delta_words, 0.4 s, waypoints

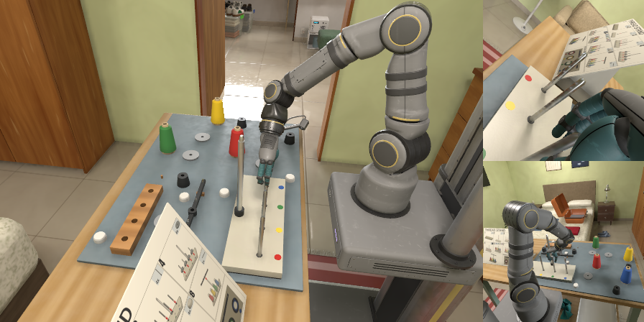R 81 529 651, 0 100 -5, -34 -5 -94, 22, tips 13 22 105, 18 57 105, 3 56 105. Base. Camera 662, 2 59 81, 100 -3 0

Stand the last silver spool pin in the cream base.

R left 1 close 16t500509500i500490500m500492500 B500500500
